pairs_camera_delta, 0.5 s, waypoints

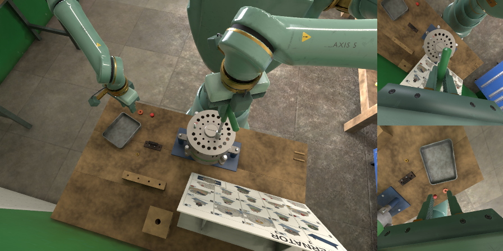R -219 -69 779, 0 40 91, -82 -53 23, 33. L 88 -35 494, -1 41 91, 97 -20 10, 14. Base. Camera 1574, 0 -41 -91

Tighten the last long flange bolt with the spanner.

R: position x=+0 y=+0 z=+0 | L: position x=-22 y=-34 z=+13 rotation rx=+0.1 ry=-24.8 rz=-55.1 grip=-14 | base forward=+0 left=+0 turn_left=+0.0
